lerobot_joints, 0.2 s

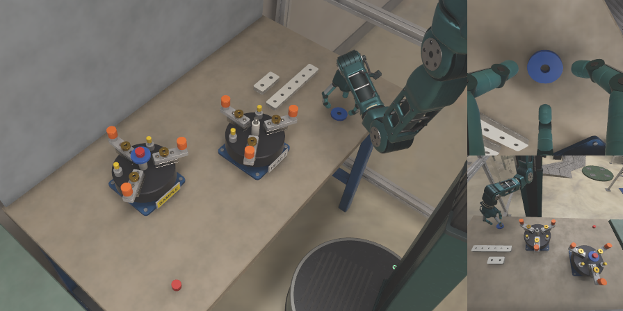R joints 47 7 91 -25 -67 -138, 317 -318 57, 0 0 -100, -9 100 0, 71, tips 0 -44 152, 38 22 152, -38 22 152. Torso joints 807. Camera 120 824 1221, 28 -53 -80, -88 -48 1
{"j1.pos": 47.0, "j2.pos": 6.8, "j3.pos": 91.2, "j4.pos": -25.5, "j5.pos": -66.8, "j6.pos": -138.4, "grip.pos": 48, "thumb_x.pos": 0.0, "thumb_y.pos": -44.5, "thumb_z.pos": 152.2, "index_x.pos": 37.9, "index_y.pos": 21.9, "index_z.pos": 152.2, "middle_x.pos": -38.0, "middle_y.pos": 21.9, "middle_z.pos": 152.2, "t1.pos": 807.2}

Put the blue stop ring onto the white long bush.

{"j1.pos": 47.0, "j2.pos": 6.7, "j3.pos": 90.1, "j4.pos": -25.7, "j5.pos": -65.8, "j6.pos": -137.9, "grip.pos": 48, "thumb_x.pos": 0.0, "thumb_y.pos": -44.6, "thumb_z.pos": 152.2, "index_x.pos": 38.0, "index_y.pos": 22.0, "index_z.pos": 152.2, "middle_x.pos": -37.9, "middle_y.pos": 22.0, "middle_z.pos": 152.0, "t1.pos": 807.2}
